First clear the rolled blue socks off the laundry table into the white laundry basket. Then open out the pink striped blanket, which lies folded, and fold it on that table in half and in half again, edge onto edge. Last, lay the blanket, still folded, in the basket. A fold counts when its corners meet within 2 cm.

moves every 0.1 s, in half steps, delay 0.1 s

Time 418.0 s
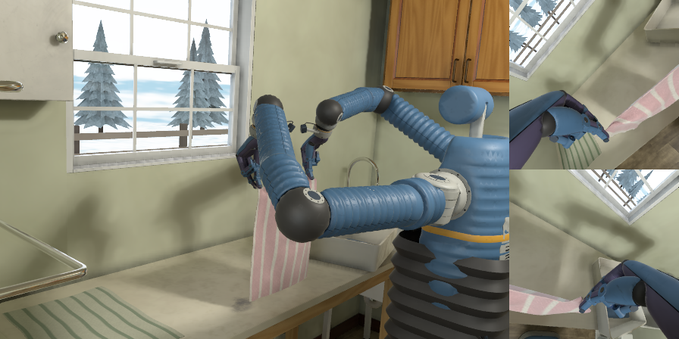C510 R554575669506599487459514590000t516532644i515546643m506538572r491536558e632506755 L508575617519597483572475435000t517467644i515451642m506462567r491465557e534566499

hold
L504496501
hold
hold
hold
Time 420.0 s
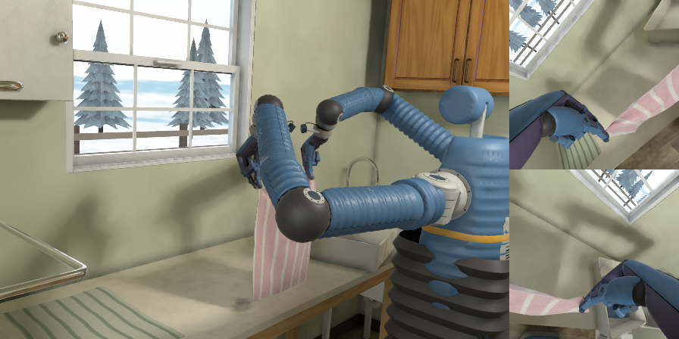C510 R554575669506599487459514590000t516532644i515546643m507538571r491536558e632506755 L508575617519597483572475435000t517466644i515451642m506462567r491465557e534566499

hold
hold
hold
hold
hold
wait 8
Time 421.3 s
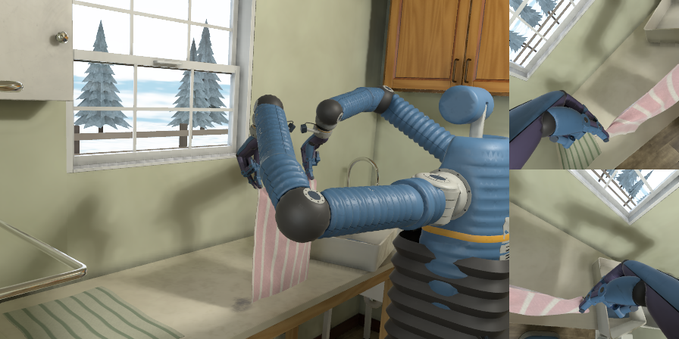C510 R554575669506599487459514590000t516532644i515546643m506538571r491536558e632506755 L508575617519597483572475435000t517466644i515451642m506462567r491465557e534566499

hold
hold
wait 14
R491514513 L490512512
R476532524 L475530526
R467544532500502500500 L466544536
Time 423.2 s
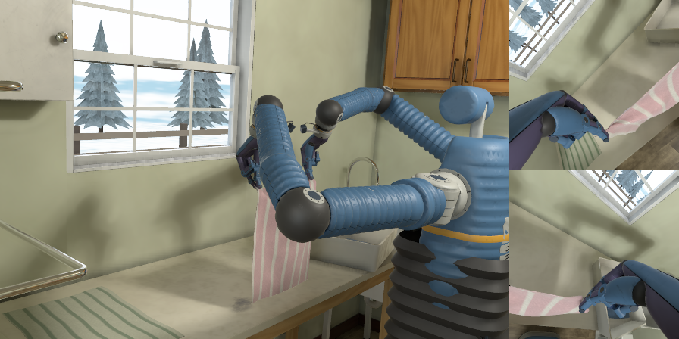C510 R553576669506599487459514590000t516532644i515546643m506538571r491536558e632507756 L507576617519597483572475435000t517466644i515451642m506462567r491465557e534566500

R464544535 L463546540
R462548538499502502500 L457546540
R459548541 L456546541
R458552543e479540506 L454550547
R455550543498500499500e479538503 L452550549
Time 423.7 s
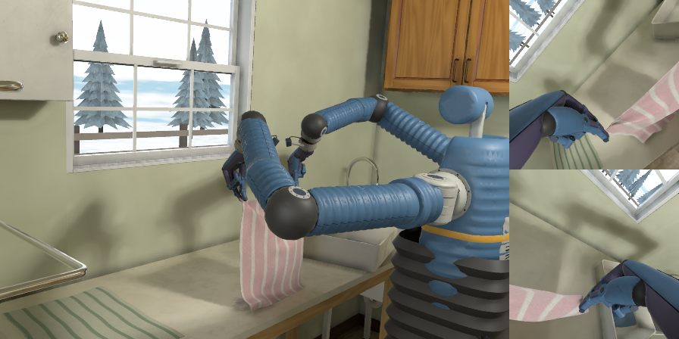C510 R542589679506599486461515591000t516532644i515546643m506538571r491536558e629517759 L496589628519597483572474435000t517466644i515451642m506462567r491465557e528567507

R452552543e477540502 L450552549503500503500
R455554543499502502500 L450554549
R455556543 L451554547
R455556543 L454554547
R455558543500502500500 L452554546
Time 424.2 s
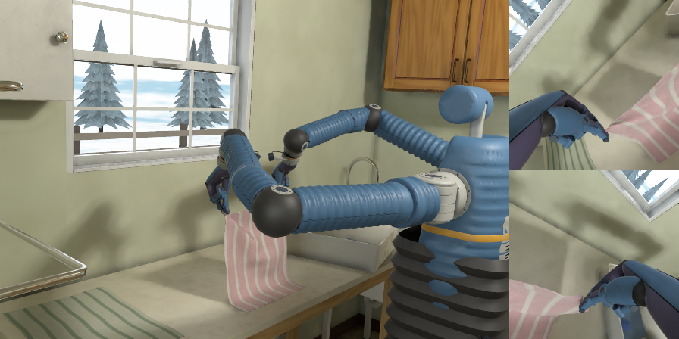C510 R529604690507599485461516591000t516532644i515546643m506538571r491536558e625527761 L482604640519597484572475435000t517466644i515451642m506462567r491465557e521569517

R458556543e475542492 L454558544e476512543
R456558544499502502500e477542493 L454558544e476512543
R455558543 L454556544502500504500e478516544
R455560543 L455558546e478520547
R456562541 L455560546e477518551
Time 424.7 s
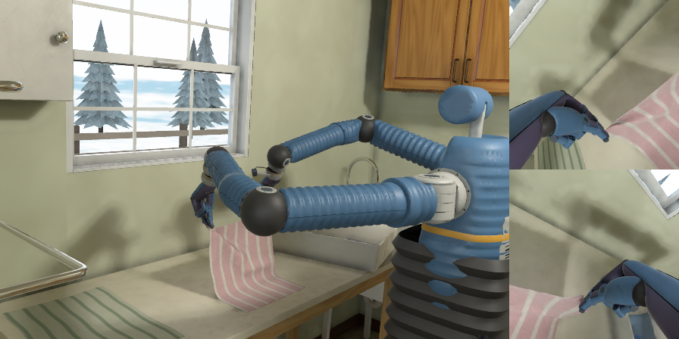C510 R516620702507598484463517591000t516532644i515546643m506538571r491536558e620538762 L468620653518597484572476435000t517466644i515451642m506462567r491465557e514573529

R456560544499502502500 L455562543
R458564543 L456562541
R458560543e475550483 L458562543
R459564541e473550479 L459560541503500503500
R457564540e468558475 L459562541
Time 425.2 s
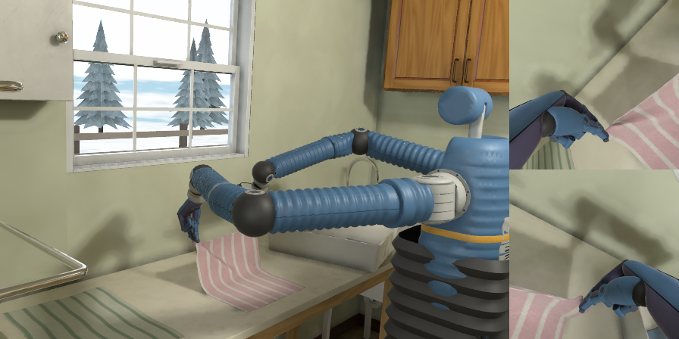C510 R504637713507598483464518591000t516532644i515546643m506538571r491536558e615551760 L455637664518597484572476435000t516466644i515451642m506462567r491465557e509578542

R459564538499502502500e471560475 L459562541
R462558538e473568476 L462558538
R466556534 L466556534
R468552533e485604484 L467550532502500504500
R470550532499502502500e483620480 L470550532
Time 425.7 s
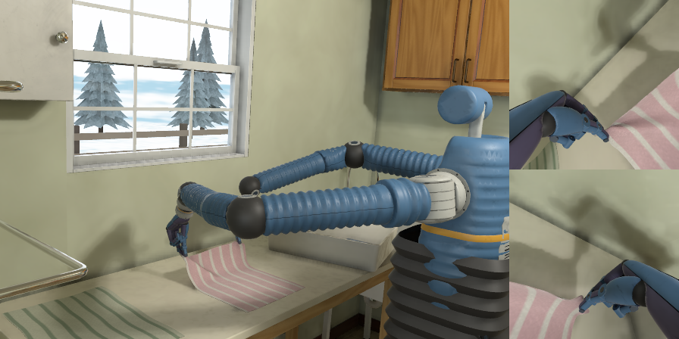C510 R492655723507598482464519591000t516532644i515546643m506538571r491536558e610565756 L444654674518597485572477435000t516466644i515451642m506462567r491465557e505584556

R471554530e485616471 L471548530
R471546528e482596463 L472544529
R478536523e486580464 L476534524
R483528520502502501500e485562463 L481528518
R484522518e483542462 L484520518502500504500
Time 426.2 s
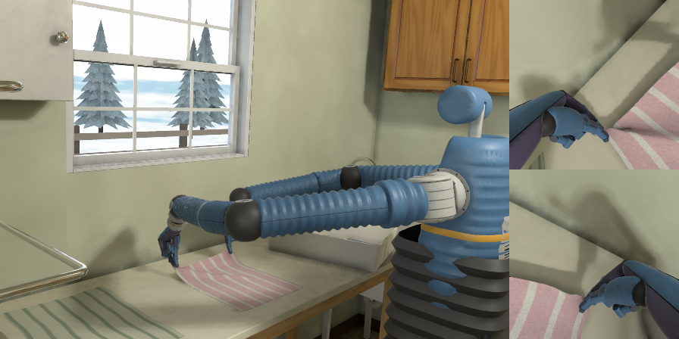C510 R484668731508598481465520591000t516532644i515546643m506538571r491536558e608590752 L436668682517597486572478435000t516466644i515451642m506462567r491465557e504590568

R484520515499502502500 L484518518
R483520517 L484518518
R484518518 L486516517
R494510510 L491510511
R500500503
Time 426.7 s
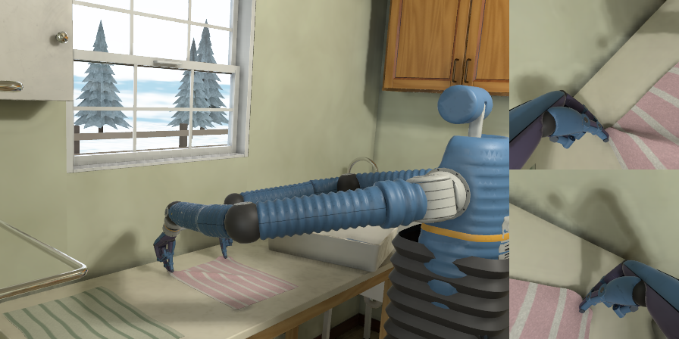C510 R479674736507598480466521592000t516532644i515546643m506538571r491536558e606597745 L431674687516598486572479434000t516466644i515451642m506462567r491465557e503593575

hold
L506494500502500501500
hold
L503496500
hold
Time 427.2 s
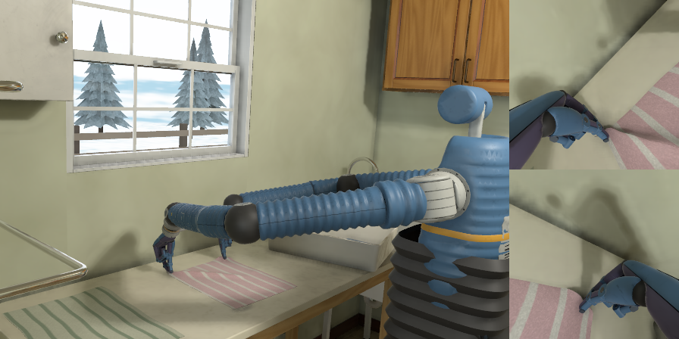C510 R478675736507598481466521592000t516532644i515546643m506539571r491536558e605597745 L430674687515598487573480434000t516466644i515451642m506462567r491465557e504593576

hold
L500494500
hold
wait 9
R499496504 L495496493
R495496509 L489498485
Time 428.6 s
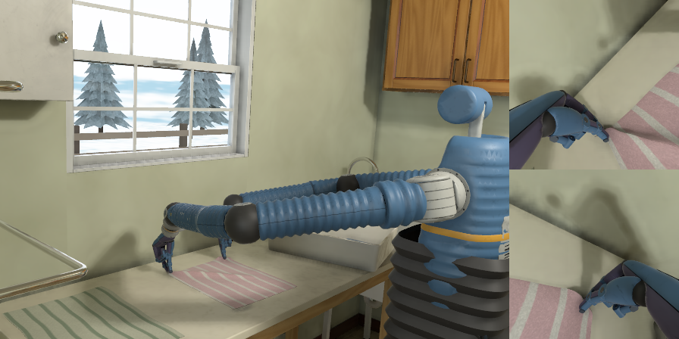C510 R478675736507598481466521592000t516532644i515546643m506539570r491536558e605597745 L429674687515598487573480434000t516466644i515451642m506462567r491465557e503593576

R492496509 L484498481
R493496508 L486498483
R499494504 L492496491
L500496497
Rm500499497
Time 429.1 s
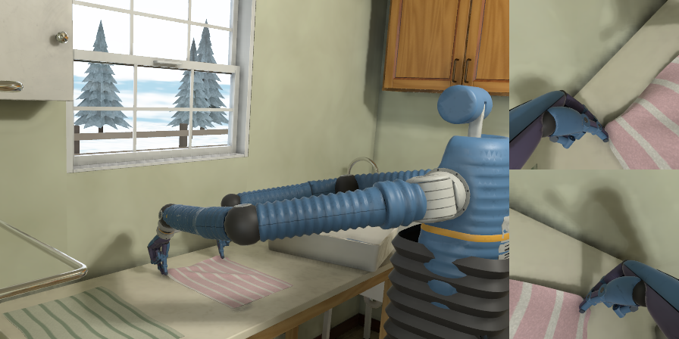C510 R476675738507598480466521592000t516532644i515546643m506539570r491536558e604597742 L426675684515598487573480434000t516466644i515451642m506462567r491465557e504594575

hold
hold
hold
hold
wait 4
R504496501506500502500t500513499i502488494 L500494500503500505500
